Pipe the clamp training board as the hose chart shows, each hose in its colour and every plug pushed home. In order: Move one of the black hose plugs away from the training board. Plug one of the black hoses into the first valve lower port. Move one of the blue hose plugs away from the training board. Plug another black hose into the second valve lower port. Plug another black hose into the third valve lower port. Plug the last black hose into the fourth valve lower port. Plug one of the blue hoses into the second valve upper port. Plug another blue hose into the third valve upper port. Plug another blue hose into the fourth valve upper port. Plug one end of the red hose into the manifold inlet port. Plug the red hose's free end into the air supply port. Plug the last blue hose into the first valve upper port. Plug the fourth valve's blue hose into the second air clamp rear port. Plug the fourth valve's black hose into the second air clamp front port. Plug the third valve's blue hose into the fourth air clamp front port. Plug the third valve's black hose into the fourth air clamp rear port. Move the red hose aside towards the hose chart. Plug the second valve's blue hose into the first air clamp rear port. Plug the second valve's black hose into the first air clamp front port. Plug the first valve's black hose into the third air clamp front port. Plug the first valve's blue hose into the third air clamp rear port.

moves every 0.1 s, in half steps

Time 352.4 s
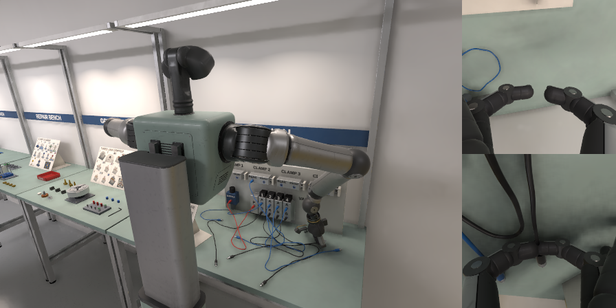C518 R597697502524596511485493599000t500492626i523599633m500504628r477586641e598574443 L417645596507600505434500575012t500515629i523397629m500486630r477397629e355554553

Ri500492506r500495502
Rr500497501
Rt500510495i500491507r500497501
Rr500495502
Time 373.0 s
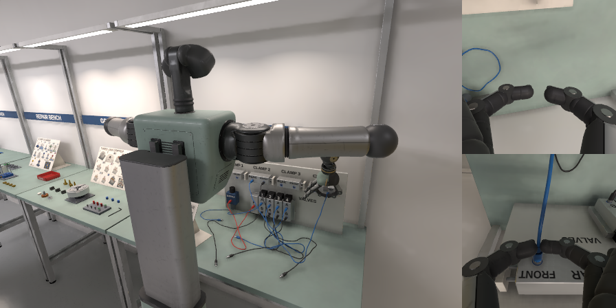C518 R605638509510597524407500537002t500489628i523595636m500509630r477594636e602549421 L417645596506600505434500575012t500515629i523397629m500486630r477397629e355553553

Rt500495500i500505496m500505500
Rt500498500m500501500
R500498496m500499500
R498488492t500501500
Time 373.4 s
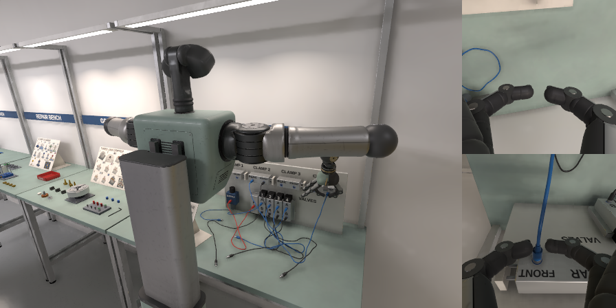C518 R605638508510597524407500537013t500484629i523603629m500514631r477602629e602549421 L417645596506600505434500575012t500515629i523397629m500486630r477397629e355553553

R493476488500498500500
R487476480500492500500
R480484472500484500500
R475498468498476501500
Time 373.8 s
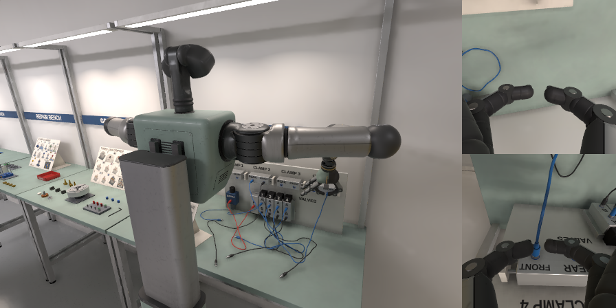C518 R602634505508597525405500531011t500485629i523603629m500514631r477603629e601548416 L417645596507600505434500575012t500515629i523397629m500486630r477397629e355553553

R472512465498468501500
R469520465498464501500
R469522465498464501500
R470524466498466501500
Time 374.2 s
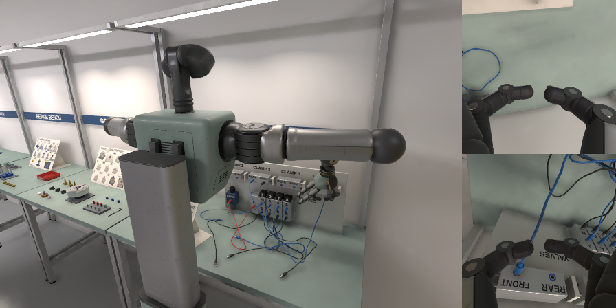C518 R596637498502597524400500506011t500485629i523603629m500514631r477603629e600550409 L417645596506600505434500575012t500515629i523397629m500486630r477397629e355553553

R470524466498464501500
R471524468498464501500
R472526470500466500500
R472526470500466500500
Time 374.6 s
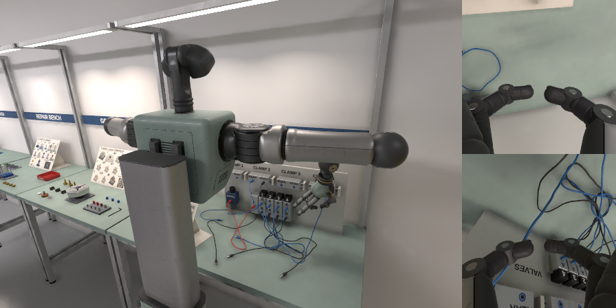C518 R589643491495597523402500479011t500485629i523603629m500514631r477603629e598551405 L417645596507600505434500575012t500515629i523397629m500486630r477397629e355553553

R472524470498464501500
R473524472498466501500
R476524472500466500500
R477524474500464500500
